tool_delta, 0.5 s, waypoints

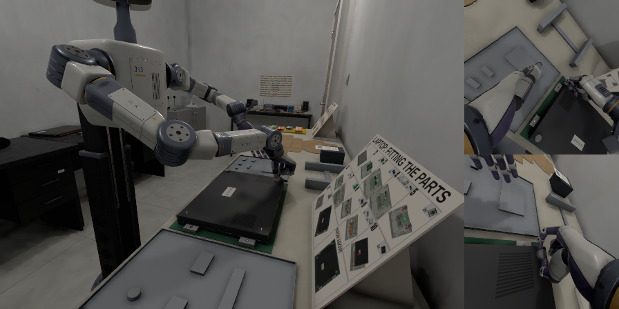R 198 362 826, 2 100 2, 75 -2 66, 3, tips 6 33 107, 28 58 108, 6 45 70, -10 42 62, -21 40 56. L 105 270 966, 1 50 -86, -70 -61 -37, 30, tips 56 -104 74, 27 -143 97, 4 -154 102, -18 -145 97, -40 -123 85. Base. Camera 380, 1 30 95, 100 -3 0

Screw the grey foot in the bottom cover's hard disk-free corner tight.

R501501500500500500497t510505498i493497498m500500499r500500499l500500500 L500500500500500500499t501500500i500500500m500501501r500500500l500500500 B500500500
